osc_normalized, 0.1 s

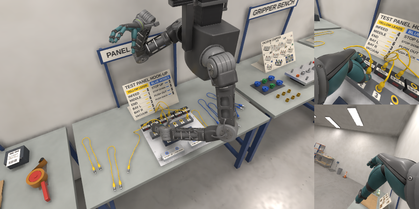R 439 58 736, 47 60 -65, 63 28 72, 96, tips 15 -12 123, 21 106 124, 4 106 125, -13 107 122. L 305 31 85, -44 -57 -69, -82 57 5, 2, tips 16 -34 124, 16 -58 126, 7 -45 62, -10 -43 55. Base. Camera 481 895 1109, -14 -72 -68, -96 27 -9

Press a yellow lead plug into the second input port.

[0.000, 0.000, 0.000, 0.000, 0.000, 0.000, -1.00, 0.000, 0.000, 0.000, 0.000, 0.000, 0.000, 0.000, 0.000, 0.000, 0.000, 0.000, 0.000, 0.000, 0.000, 0.000, 0.000, 0.000, 0.000, 1.00, 0.000, 0.000, 0.000, 0.000, 0.000, 0.000, 0.000, 0.000, 0.000, 0.000, 0.000, 0.000, 0.000, 0.000, 0.000]
